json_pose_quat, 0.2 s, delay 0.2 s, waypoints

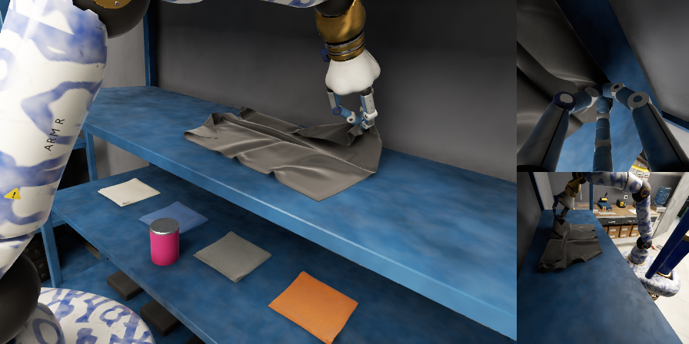R 586 295 1301, 50 29 -82, 83 -42 36, 0, tips 0 -6 147, 6 2 147, -9 5 147. Camera 295 -276 1424, 15 91 -39, 99 -13 10
{"arm": {"position": [0.586, 0.295, 1.301], "rotation": [0.021, 0.787, 0.536, 0.303], "gripper": 0.000, "thumb": [0.000, -0.006, 0.147], "index": [0.006, 0.002, 0.147], "middle": [-0.009, 0.005, 0.147]}}

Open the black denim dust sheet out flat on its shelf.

{"arm": {"position": [0.625, 0.302, 1.257], "rotation": [0.020, 0.807, 0.551, 0.211], "gripper": 0.051, "thumb": [0.000, 0.027, 0.121], "index": [-0.032, -0.019, 0.106], "middle": [0.032, -0.018, 0.107]}}
